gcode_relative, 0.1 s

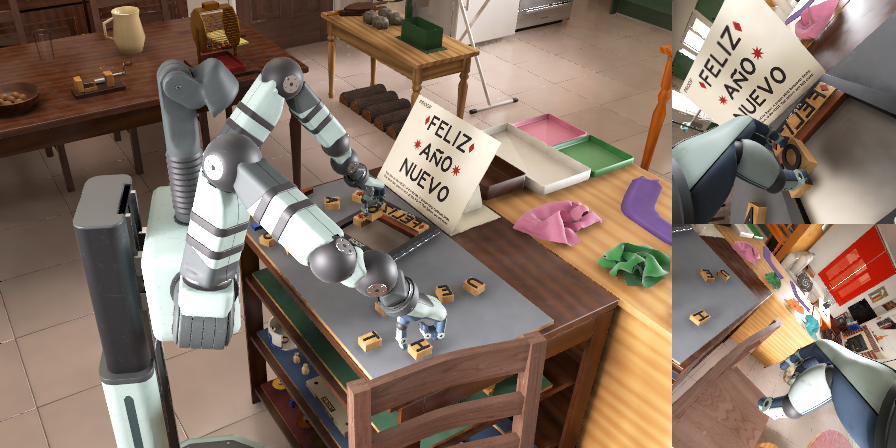R 434 -301 277, 0 0 -100, 97 26 0, 30, tips 12 10 105, 13 68 105, 6 36 62, -8 34 55. L 481 413 83, 0 0 -100, -79 -61 0, 24, tips 13 -14 105, 12 -64 105, 5 -38 52, -9 -36 46. Base. Camera 179 -1176 1108, 11 83 -55, 99 -12 0

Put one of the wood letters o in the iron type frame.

T1 G91 G1 X0.0 Y0.0 Z0.0 A0.0 B0.0 C0.0 S30.2
T2 G91 G1 X1.0 Y0.7 Z-2.4 A0.0 B0.0 C0.0 S8.7
